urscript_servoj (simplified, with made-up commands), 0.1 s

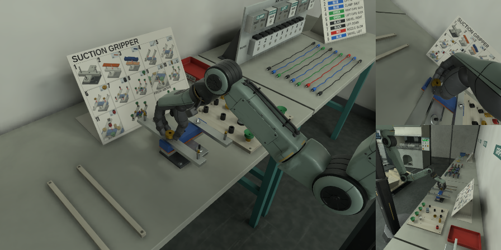R joints 61 12 105 2 -78 -1, 385 -486 108, 4 -2 -100, 51 -86 4, 20, tips 19 36 149, 31 76 150, 8 76 150, -13 49 71. Torso joints 749. Base. Camera 611 142 669, -32 -71 -62, -93 36 6
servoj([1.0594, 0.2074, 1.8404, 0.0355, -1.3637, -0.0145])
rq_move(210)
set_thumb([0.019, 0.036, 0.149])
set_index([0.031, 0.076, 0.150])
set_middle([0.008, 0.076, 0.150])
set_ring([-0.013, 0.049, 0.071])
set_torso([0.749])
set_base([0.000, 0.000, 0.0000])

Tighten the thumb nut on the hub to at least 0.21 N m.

servoj([0.9659, 0.2008, 1.8443, -0.2155, -1.3817, 0.3272])
rq_move(242)
set_thumb([0.021, 0.047, 0.146])
set_index([0.030, 0.070, 0.148])
set_middle([0.008, 0.071, 0.148])
set_ring([-0.013, 0.050, 0.068])
set_base([0.000, 0.000, 0.0002])
